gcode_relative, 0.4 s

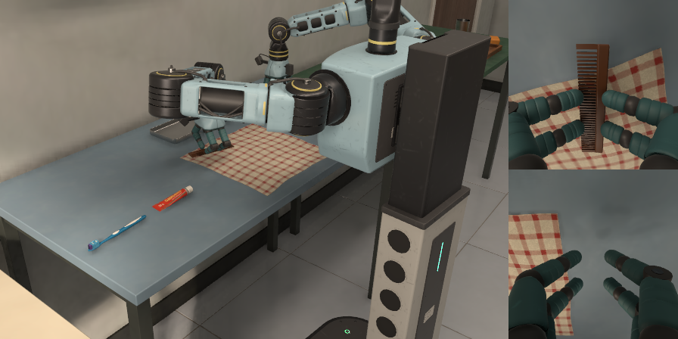R 526 -192 83, -1 0 -100, 7 -100 0, 24, tips 19 -20 131, 19 20 131, -19 20 131, -19 -20 131. L 462 152 36, -1 1 -100, 97 -23 -1, 16, tips 19 15 108, 19 -17 109, -19 -17 109, -19 15 108. Base. Camera -588 1058 715, 62 -63 -47, -72 -70 0

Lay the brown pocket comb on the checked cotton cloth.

T1 G91 G1 X0.0 Y-0.4 Z-0.1 A0.0 B0.0 C0.0 S23.8
T2 G91 G1 X-11.7 Y-88.1 Z-2.8 A0.1 B-0.2 C10.9 S1.1
